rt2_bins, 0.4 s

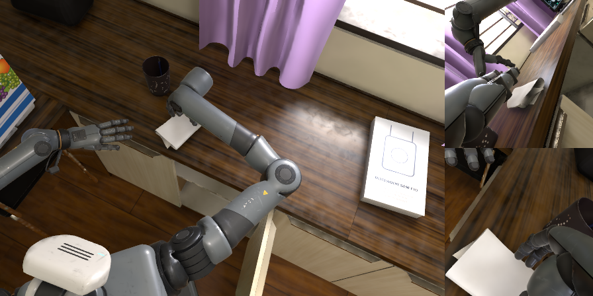R 549 -331 858, -23 -15 -96, 81 52 -27, 75, tips 17 1 124, 28 92 125, 6 93 125, -17 93 121. L 550 -66 817, 17 -45 -87, 12 89 -44, 28, tips 58 -103 74, 33 -142 96, 6 -153 101, -22 -144 97. Camera -48 -201 1883, 39 -19 -90, -33 -94 5

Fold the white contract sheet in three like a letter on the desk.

0 88 117 184 121 140 128 9 128 123 128 129 133 128 128 133 128 127 133 128 128 128 128 128 128 128 181 128 128 128 128 128 128 128 128 128 128 128 128
